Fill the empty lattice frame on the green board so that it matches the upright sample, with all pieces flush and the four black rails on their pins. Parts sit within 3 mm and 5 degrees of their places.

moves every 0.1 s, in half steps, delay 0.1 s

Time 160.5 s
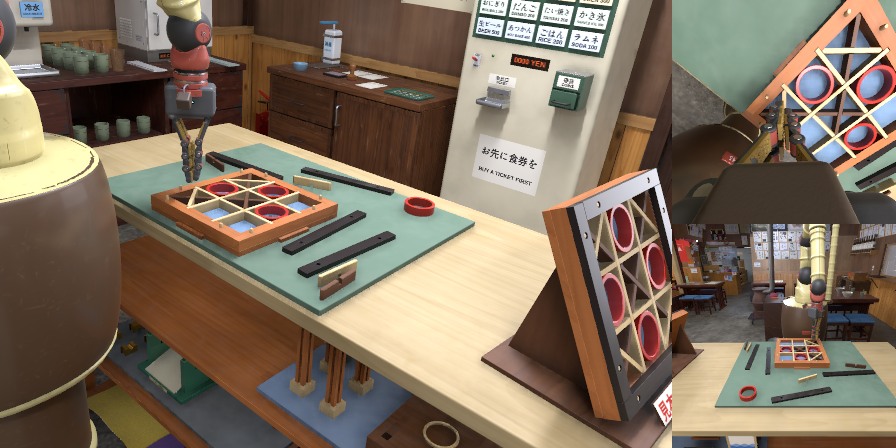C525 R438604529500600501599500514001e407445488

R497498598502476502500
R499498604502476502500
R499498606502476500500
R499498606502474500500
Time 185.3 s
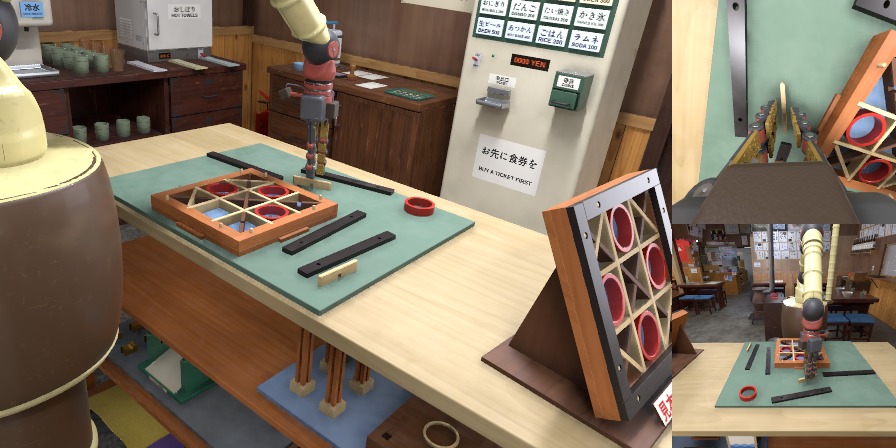C525 R499612568501600500469500405023e441474511

hold
R498502498500498500500
R498506498
R500512498500498500500
R500514498
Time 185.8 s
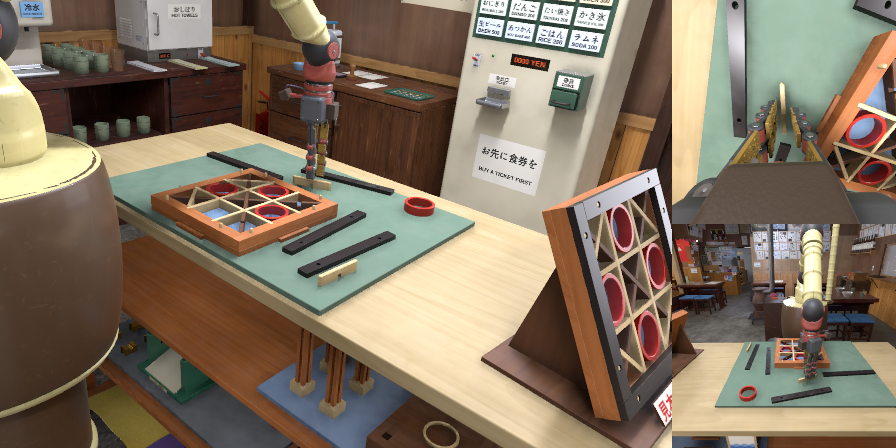C525 R499614568501600500470500405023e442475512

R500512498
R500506498
hold
R498498498
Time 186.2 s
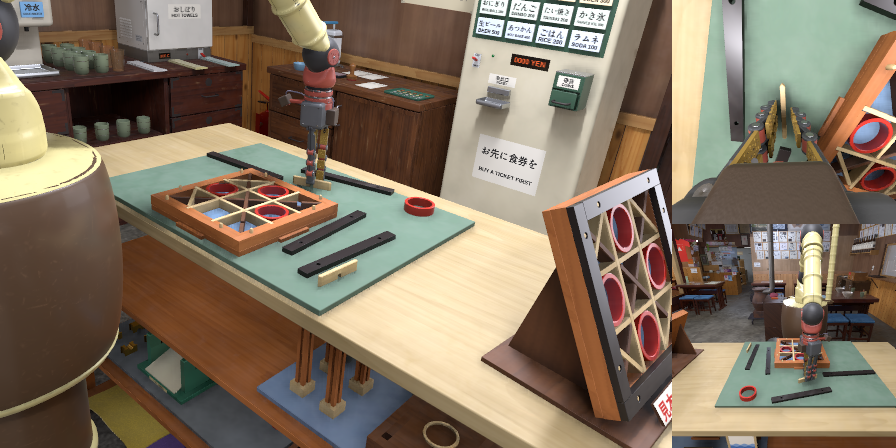C525 R499616568501600500470500405023e442477512

R498496498500500498478
hold
Re502520502
hold
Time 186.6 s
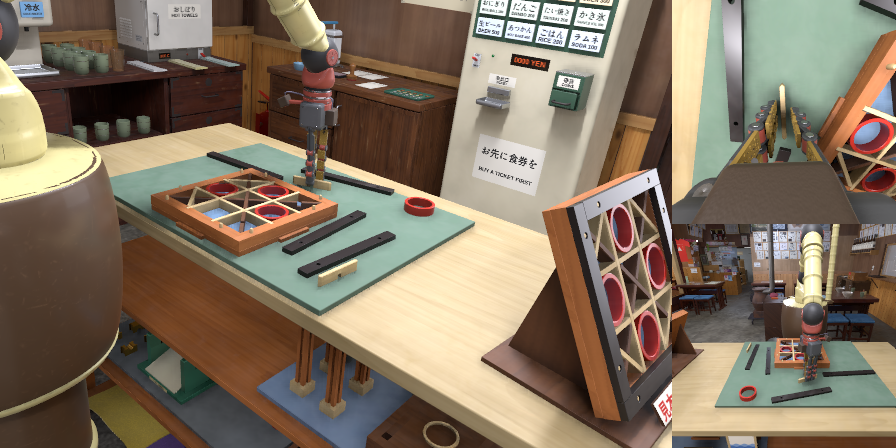C525 R499616568502600500470500405023e442477512

hold
R500498498
hold
hold
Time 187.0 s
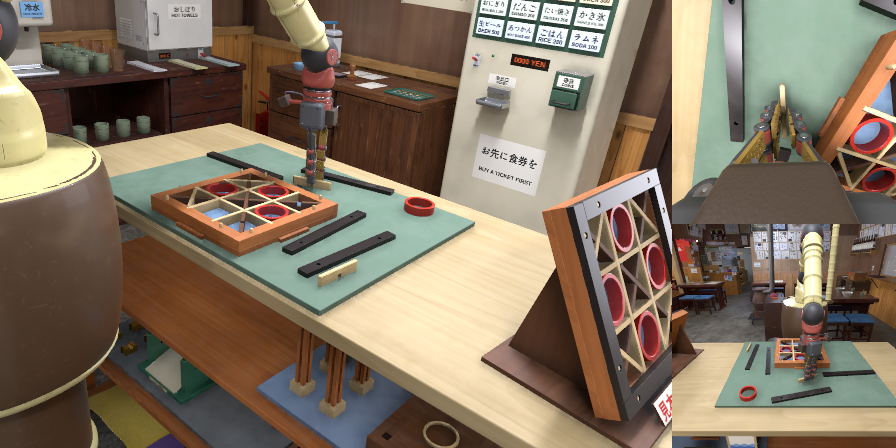C525 R499616568502600500470500405008e442477512

hold
hold
hold
hold
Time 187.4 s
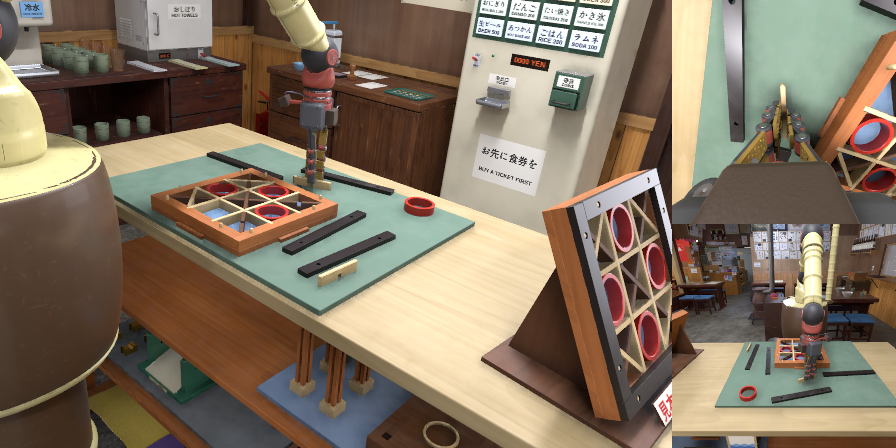C525 R499616568502600500470500405008e442477512

R498486498
R498470498
R496450492502498500500
R492438482500496502500
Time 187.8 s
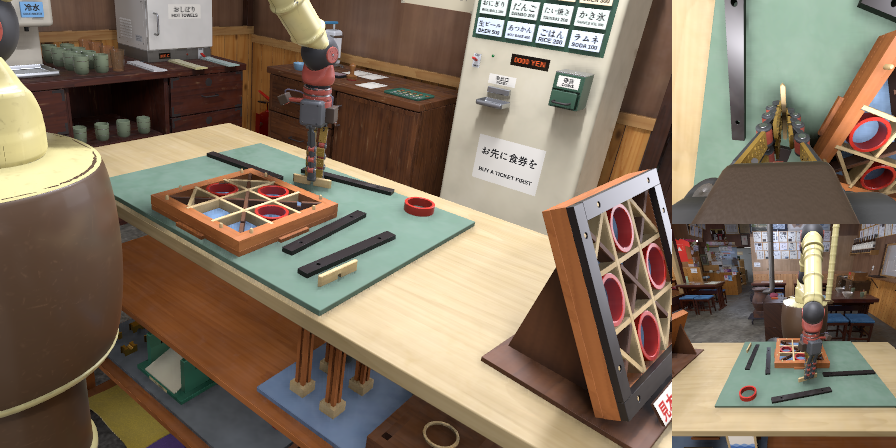C525 R499613568502600500470501405007e440474510

R481442453500494502500
R468458425498490502500
R458478407498488500500
R459488405498486500500
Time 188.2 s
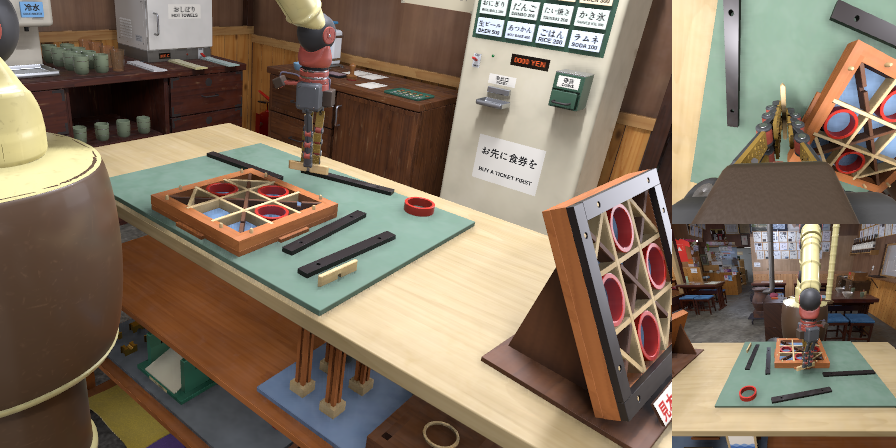C525 R495603557502600500476501403007e435462501

R457498403498486502500
R459500403498486502500
R457498403498486502500
R457496403498486500500
